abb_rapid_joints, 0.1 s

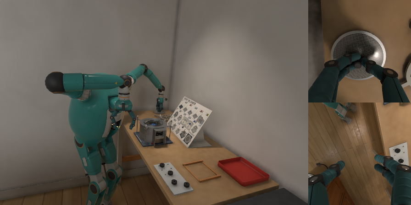R joints 104 86 -76 123 108 -89 26, 380 -257 227, 1 0 -100, 84 55 1, 66, tips 0 -42 145, 12 41 146, -12 41 146. L joints 75 121 -124 83 -47 44 -83, 133 727 24, 0 0 -100, 83 -56 -1, 2, tips 0 10 145, 12 -6 145, -12 -11 146. Torso joints 468. Base. Camera 938 -1030 615, -43 87 -25, 88 46 8
T_ROB_R: MoveAbsJ [103.9,85.9,-75.7,122.6,108.2,-88.6,26.3], vmax, fine, tool0;
T_ROB_R: g_MoveTo 65.6;
T_ROB_R: Set_thumb [0.0,-41.9,145.2];
T_ROB_R: Set_index [11.5,40.7,146.4];
T_ROB_R: Set_middle [-11.5,41.0,146.3];
T_ROB_L: MoveAbsJ [75.2,121.4,-123.9,82.6,-46.8,44.5,-82.6], vmax, fine, tool0;
T_ROB_L: g_MoveTo 1.8;
T_ROB_L: Set_thumb [0.0,10.1,144.5];
T_ROB_L: Set_index [11.5,-6.1,145.3];
T_ROB_L: Set_middle [-11.5,-11.4,146.2];
Set_torso [468.1];
Set_base [0.0,0.0,0.0];

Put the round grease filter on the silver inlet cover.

T_ROB_R: MoveAbsJ [103.8,86.0,-75.7,122.6,108.2,-88.6,26.3], vmax, fine, tool0;
T_ROB_R: g_MoveTo 66.1;
T_ROB_R: Set_thumb [0.0,-42.1,145.2];
T_ROB_R: Set_index [11.5,40.8,146.4];
T_ROB_R: Set_middle [-11.5,41.3,146.3];
T_ROB_L: MoveAbsJ [74.4,124.0,-119.9,84.4,-49.9,47.1,-80.6], vmax, fine, tool0;
T_ROB_L: g_MoveTo 0.0;
T_ROB_L: Set_thumb [0.0,-8.4,134.7];
T_ROB_L: Set_index [11.5,5.1,140.2];
T_ROB_L: Set_middle [-11.5,5.6,138.2];
Set_base [0.0,-0.2,0.0];
